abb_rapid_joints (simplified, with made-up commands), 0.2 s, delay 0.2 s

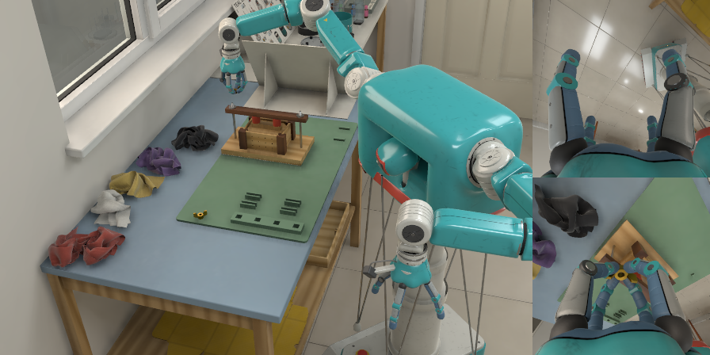R joints 32 119 -53 80 121 -77 -156, 284 -707 212, 0 0 -100, -66 75 0, 13, tips 0 -13 121, 14 0 121, 0 13 121, -13 0 121. L joints 66 92 -52 117 -77 92 -18, 384 397 216, 0 0 -100, 51 -86 0, 126, tips 0 73 123, 73 0 123, 0 -73 123, -73 0 123. Torso joints 404. Base. Camera 1036 1161 1224, -34 -75 -57, -89 45 -6
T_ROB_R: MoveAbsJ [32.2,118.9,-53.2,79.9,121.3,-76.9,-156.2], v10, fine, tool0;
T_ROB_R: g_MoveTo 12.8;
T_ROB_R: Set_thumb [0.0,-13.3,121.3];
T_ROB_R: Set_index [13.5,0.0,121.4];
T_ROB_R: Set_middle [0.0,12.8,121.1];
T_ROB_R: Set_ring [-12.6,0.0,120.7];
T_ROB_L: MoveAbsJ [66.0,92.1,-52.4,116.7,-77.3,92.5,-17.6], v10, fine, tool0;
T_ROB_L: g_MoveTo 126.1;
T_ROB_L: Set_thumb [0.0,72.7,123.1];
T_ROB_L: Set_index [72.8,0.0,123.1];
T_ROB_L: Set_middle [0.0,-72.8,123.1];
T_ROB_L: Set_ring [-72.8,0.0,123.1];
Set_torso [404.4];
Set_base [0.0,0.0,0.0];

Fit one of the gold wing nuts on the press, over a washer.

T_ROB_R: MoveAbsJ [33.5,116.9,-49.2,82.3,117.8,-79.0,-153.1], v80, fine, tool0;
T_ROB_R: g_MoveTo 0.0;
T_ROB_R: Set_thumb [0.0,-6.4,117.4];
T_ROB_R: Set_index [8.6,0.0,119.4];
T_ROB_R: Set_middle [0.0,3.5,116.3];
T_ROB_R: Set_ring [-2.6,0.0,115.7];
Set_base [0.1,0.0,0.0];
